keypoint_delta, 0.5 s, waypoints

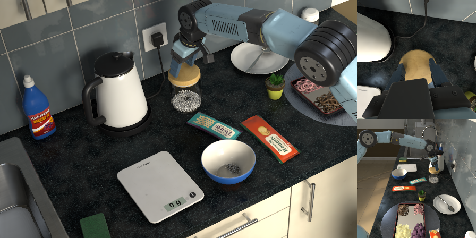R -74 1098 1458, -26 94 23, 67 1 74, 60. Camera 1245, -5 67 74, 100 8 0

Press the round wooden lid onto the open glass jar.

R499509501
